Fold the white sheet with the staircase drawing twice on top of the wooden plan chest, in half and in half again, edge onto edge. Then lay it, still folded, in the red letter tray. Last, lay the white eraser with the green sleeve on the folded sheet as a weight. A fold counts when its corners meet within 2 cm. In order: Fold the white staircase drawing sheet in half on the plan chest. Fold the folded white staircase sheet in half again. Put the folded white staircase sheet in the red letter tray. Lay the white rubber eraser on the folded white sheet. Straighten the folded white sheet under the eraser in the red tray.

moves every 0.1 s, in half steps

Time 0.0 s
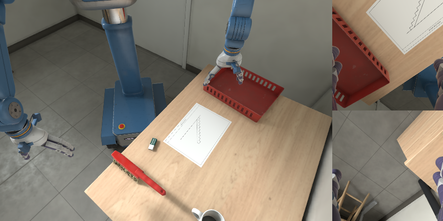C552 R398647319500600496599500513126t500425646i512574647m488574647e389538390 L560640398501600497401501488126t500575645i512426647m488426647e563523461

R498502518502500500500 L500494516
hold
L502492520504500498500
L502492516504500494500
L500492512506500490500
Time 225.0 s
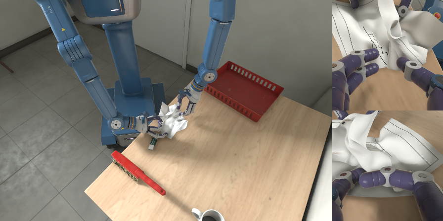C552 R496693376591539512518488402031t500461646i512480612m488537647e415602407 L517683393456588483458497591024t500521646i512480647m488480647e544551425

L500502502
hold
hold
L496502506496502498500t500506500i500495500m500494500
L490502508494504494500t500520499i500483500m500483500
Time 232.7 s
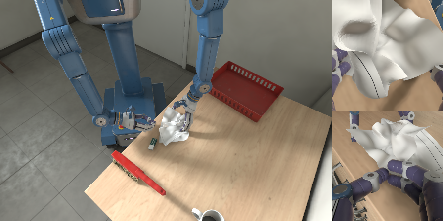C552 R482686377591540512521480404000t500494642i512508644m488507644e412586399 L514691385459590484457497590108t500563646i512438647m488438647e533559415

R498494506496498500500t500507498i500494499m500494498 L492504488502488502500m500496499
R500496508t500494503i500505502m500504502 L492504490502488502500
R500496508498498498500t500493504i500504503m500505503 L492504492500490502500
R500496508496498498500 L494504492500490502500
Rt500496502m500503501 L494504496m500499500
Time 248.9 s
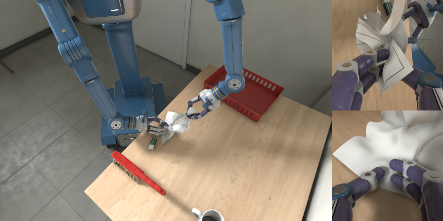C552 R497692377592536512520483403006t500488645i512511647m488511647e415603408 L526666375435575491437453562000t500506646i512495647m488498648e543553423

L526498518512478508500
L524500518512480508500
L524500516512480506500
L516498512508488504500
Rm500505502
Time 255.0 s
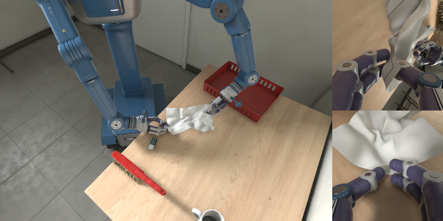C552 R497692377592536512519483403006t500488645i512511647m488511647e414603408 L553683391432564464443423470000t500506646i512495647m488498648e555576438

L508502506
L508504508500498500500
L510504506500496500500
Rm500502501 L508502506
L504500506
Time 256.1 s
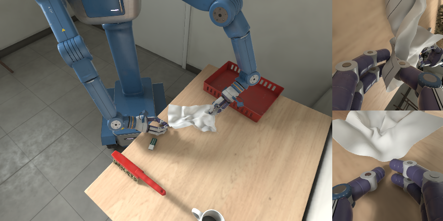C552 R496692377592537512519484403007t500488645i512511647m488512647e415602407 L555685392433563462445422469000t500506646i512495647m488498648e555579438

R480466506 L502496504t500508498i500491499m500489498
R466462505500500500500m500499500 L506496508t500516500i500484500m500481499
R452464501502500502500m500498499 L510494514t500518501i500482501m500480500
R448468497504500504500 L514492516t500511501i500489500m500487500
R450474495504502504500 L522490518i500496500m500495500
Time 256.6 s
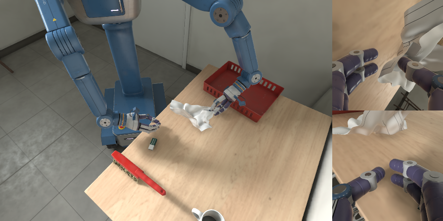C552 R485685375591539511519485403006t500488645i512511647m488511647e414588400 L558684393432563462445422469028t500523645i512478646m488478646e556580439

R456478495504502504500 L530486522
R466484499 L534480525
R474490500 L532472523
R482494502 L530458524
R490494504 L522450518
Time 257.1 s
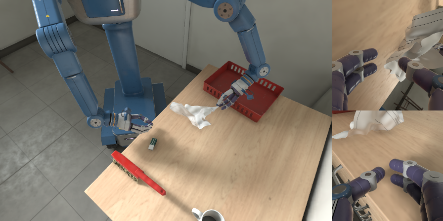C552 R478683373591540511518487402006t500488645i512511647m488511647e410583397 L566679398433563462445422469028t500523645i512478647m488478646e559578444

L512462514
hold
L500494506
hold
hold
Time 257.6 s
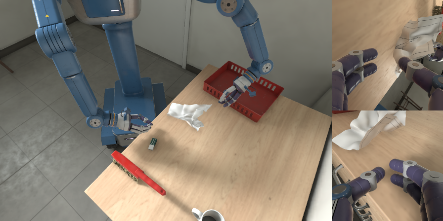C552 R478683373591540512518487402006t500488645i512511647m488511647e410583397 L568675399433563462445422469028t500523645i512478647m488478646e561574447

hold
hold
hold
hold
hold
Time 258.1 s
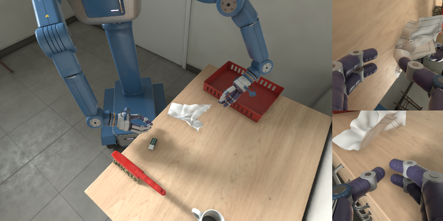C552 R478683373591540512518487403006t500488645i512511647m488511647e410583397 L568675399433563462445422469028t500523645i512478647m488478646e561574447

hold
hold
hold
hold
hold
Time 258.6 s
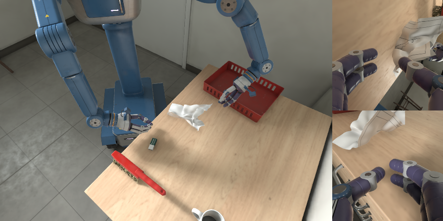C552 R478683373591540512518487403006t500488645i512511647m488511647e410583397 L568675399432563462445422469028t500523645i512478647m488478646e561574447

hold
hold
L494470502500512490500
L488446500498524482500
L486436498498530478500
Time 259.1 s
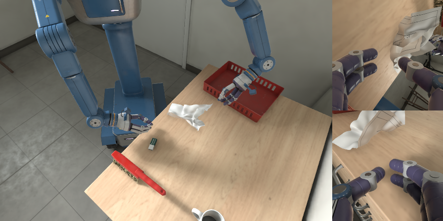C552 R478683373591540512518487403006t500488645i512511647m488511647e410583397 L567670398433567467438426475028t500523645i512478647m488478646e563567449

L484438500500530476500
L482446500498530478500
L478456498496532480500
L476464500494534482500
L474470500492534484500
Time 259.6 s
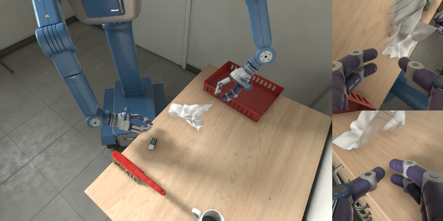C552 R478683373591540512518487402006t500488645i512511647m488511647e410583397 L561658396441579483420440502028t500523645i512478647m488478646e565552456

L474474500492534484500
L472478500490534484500
L470480500490532486500
L470478500490532486500
L470478500490534484500
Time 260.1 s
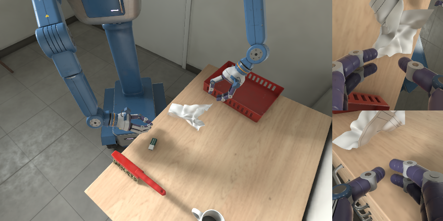C552 R478683373591540512518487403006t500488645i512511647m488511647e410583397 L553654393449585492418454533028t500523645i512478647m488478646e563545454

L470480500490534484500
L470482502490534484500
L470484504490532486500
L470486506490532486500
L470488506490532486500
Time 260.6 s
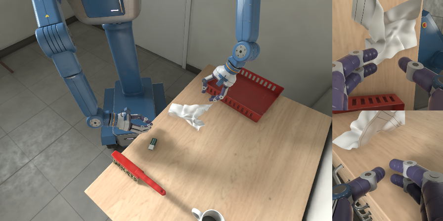C552 R478683373591540512518487403006t500488645i512511647m488511647e410583397 L546652392458591497426468559028t500523645i512478647m488478646e560538452

L470490506490534488500
L470494508490536492500
L470496510492536496500
L468498511492536498500
L466500513490536500500
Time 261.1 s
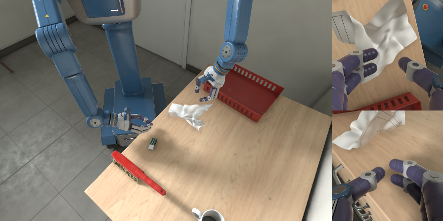C552 R478683373591540512518487402006t500488645i512511647m488511647e410583397 L537652391464593502448479583028t500523645i512478647m488478646e554533445

L468504513490536500500
L470506514492536500500
L470508514492536500500
L468508515490536500500
L468508515490536500500
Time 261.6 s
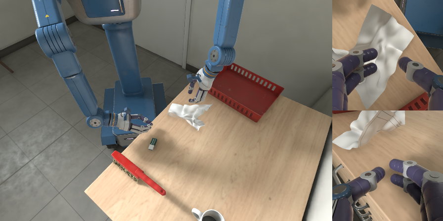C552 R478683373591540512518487402006t500488645i512511647m488511647e410583397 L527655392465594506483488598028t500523645i512478647m488478646e548531438

L468508515490536500500
L468508513490536500500
L470510512490536500500
L472512512492536498500
L478514512490536498500
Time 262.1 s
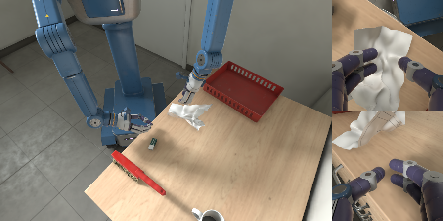C552 R478683373591540512518487402006t500488645i512511647m488511647e410583397 L519659393468594508514496599028t500523645i512478647m488478646e540530430

L482518512490536500500
L488534516490536502500
L492552520488536506500
L500564522486536506500
L508570520486534506500
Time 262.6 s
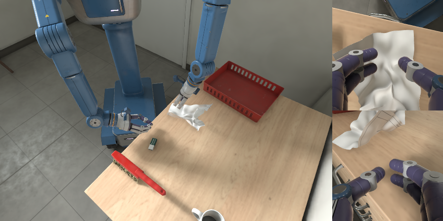C552 R478683373591540512518487402006t500488645i512511647m488511647e410583397 L515670396468594509546507589028t500523645i512478647m488478646e536538423

L508572516490524504500
L506570510494514502500
L502558506
L500544504
L500522504
